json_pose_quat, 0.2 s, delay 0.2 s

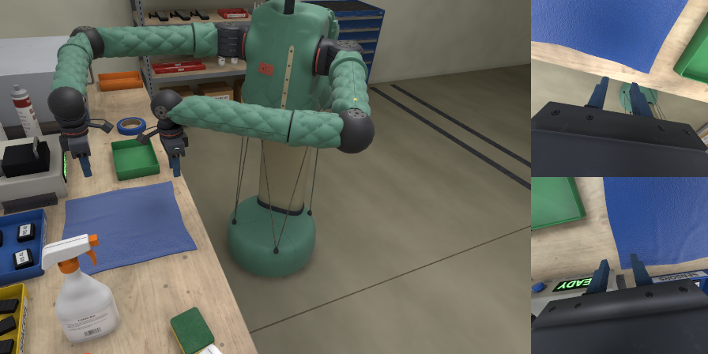R 853 -341 269, -1 0 -100, 68 73 0, 38. L 735 -117 263, 0 0 -100, -68 -74 0, 38. Camera 1482 423 913, -76 -25 -60, -36 93 6
{"right": {"position": [0.853, -0.341, 0.269], "rotation": [0.004, -0.364, -0.931, 0.001], "gripper": 0.038}, "left": {"position": [0.735, -0.117, 0.263], "rotation": [0.002, -0.932, 0.363, 0.002], "gripper": 0.038}}

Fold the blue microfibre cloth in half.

{"right": {"position": [0.889, -0.362, 0.219], "rotation": [0.000, -0.388, -0.921, 0.000]}, "left": {"position": [0.727, -0.176, 0.220], "rotation": [0.001, -0.922, 0.388, 0.002]}}
